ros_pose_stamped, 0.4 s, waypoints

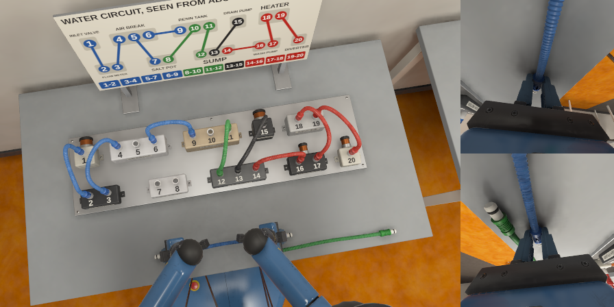R 244 -215 19, -1 -43 -90, 100 0 0, 21. L 247 166 19, 0 43 -90, -100 1 1, 21. Base. Camera 269 -45 1361, 21 -4 -98, -17 -99 0
right_pose: {position: {x: 0.2442, y: -0.2155, z: 0.0193}, orientation: {x: 0.691, y: 0.689, z: -0.157, w: 0.153}}
right_gripper: {position: 0.0205}
left_pose: {position: {x: 0.2468, y: 0.1658, z: 0.0186}, orientation: {x: -0.688, y: 0.692, z: 0.156, w: 0.153}}
left_gripper: {position: 0.0209}
base: {forward: 0.0000, left: 0.0000, turn_left: 0.000}

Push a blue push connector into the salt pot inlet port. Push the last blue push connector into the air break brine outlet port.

right_pose: {position: {x: 0.2442, y: -0.2154, z: 0.0248}, orientation: {x: 0.691, y: 0.689, z: -0.155, w: 0.152}}
right_gripper: {position: 0.0000}
left_pose: {position: {x: 0.2471, y: 0.1658, z: 0.0236}, orientation: {x: -0.690, y: 0.691, z: 0.153, w: 0.151}}
left_gripper: {position: 0.0000}
base: {forward: 0.0000, left: -0.0001, turn_left: 0.000}
